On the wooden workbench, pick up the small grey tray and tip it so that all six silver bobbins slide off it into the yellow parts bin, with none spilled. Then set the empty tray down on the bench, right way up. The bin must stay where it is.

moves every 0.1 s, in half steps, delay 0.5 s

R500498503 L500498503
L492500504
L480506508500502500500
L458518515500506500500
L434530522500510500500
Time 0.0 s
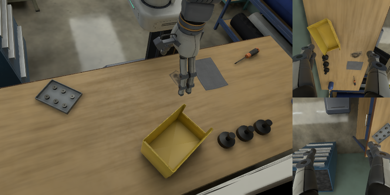C557 R405608467500600500535500406126t500425646i512574647m488574647e421557483 L533609343500600500465500594126t500575645i512426647m488426647e532558367

L416536526500512500500
L409538529500512500500
L406538530499512502500
L406540527499512502500
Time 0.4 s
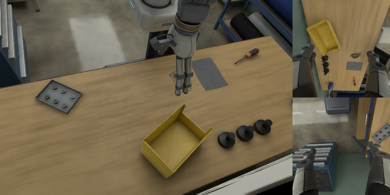C557 R405608467500600500535500406126t500425646i512574647m488574647e421557483 L528611345500600500467500594126t500575645i512426647m488426647e528560368

L407540525499514502500
L407540525500514500500
L407540528500514500500
L408542531499514502500
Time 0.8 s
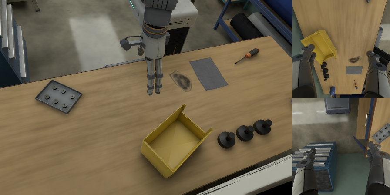C557 R405608467500600500535500406126t500425646i512574647m488574647e421557483 L509620350500600500475500597126t500575645i512426647m488426647e513567373

L408542531500514503500
L408542526500514503500
L408544524500514500500
L408548526500514500500
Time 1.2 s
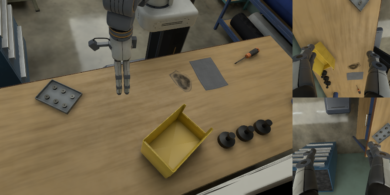C557 R405608467500600500535500406126t500425646i512574647m488574647e421557483 L489629354501600500485500599126t500575645i512426647m488426647e496575377

L409548529499514502500
L413546530499516502500
L415550528500516503500
L414554525500516503500
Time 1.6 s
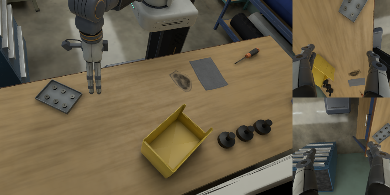C557 R405608467500600500535500406126t500425646i512574647m488574647e421557483 L469639359500600500496500600126t500575645i512426647m488426647e480583381

L415558524499518502500
L418560523499520502500
L424564522499522502500
L429570521500524500500
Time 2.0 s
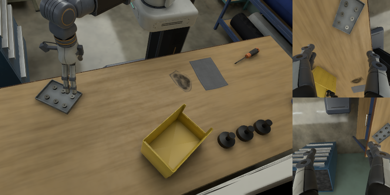C557 R405608467500600500535500406126t500425646i512574647m488574647e421557483 L450650364500600500507500600126t500575645i512426647m488426647e464592385

L440572519500524500500
L457572516500522503500
L476558510500518503500
L491540506499514502500
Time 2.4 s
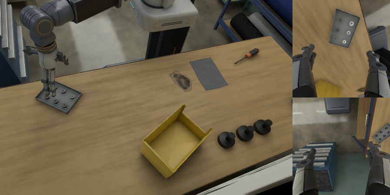C557 R405608467500600500535500406126t500425646i512574647m488574647e421557483 L432663368500600500521500598126t500575645i512426647m488426647e449603388

L498520503499508502500
hold
hold
hold
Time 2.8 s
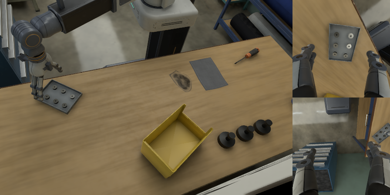C557 R405608467500600500535500406126t500425646i512574647m488574647e421557483 L422678371500600500536500593126t500575645i512426647m488426647e440615389

hold
L503496502
L503494502
L503492502
hold
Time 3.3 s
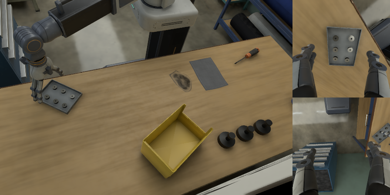C557 R405608467500600500535500406126t500425646i512574647m488574647e421557483 L422681371499600500540500592126t500575645i512426647m488426647e440618389

hold
hold
L504508505
L504520508
L506536509
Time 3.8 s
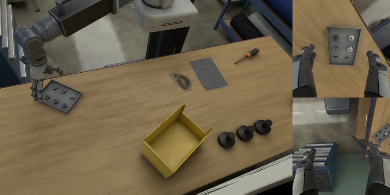C557 R405608467500600500535500406126t500425646i512574647m488574647e421557483 L422681372499600500540500592126t500575645i512426647m488426647e440617390

L506546509
L504548505
L500544503
L499530502
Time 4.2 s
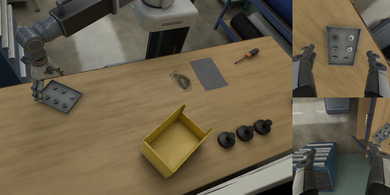C557 R405608467500600500535500406126t500425646i512574647m488574647e421557483 L423683372499600500540500592126t500575645i512426647m488426647e441619390

L500518503
L502512501
L503510500
hold
